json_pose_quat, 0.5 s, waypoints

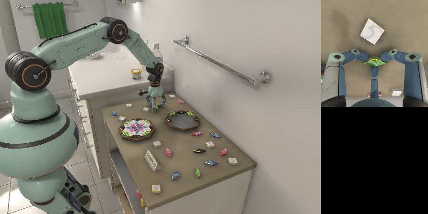R 571 209 2, -1 0 -100, 54 84 0, 33, tips 0 -24 133, 21 12 132, -22 12 133. Base. Camera 73 -918 732, 37 78 -51, 90 -43 -1
{"arm": {"position": [0.571, 0.209, 0.002], "rotation": [0.003, -0.280, -0.960, 0.001], "gripper": 0.033, "thumb": [0.000, -0.024, 0.133], "index": [0.021, 0.012, 0.132], "middle": [-0.022, 0.012, 0.133]}, "base": [0.000, 0.000, 0.000]}

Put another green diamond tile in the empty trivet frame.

{"arm": {"position": [0.571, 0.209, 0.003], "gripper": 0.020, "thumb": [0.000, -0.019, 0.132], "index": [0.016, 0.009, 0.133], "middle": [-0.016, 0.009, 0.133]}}
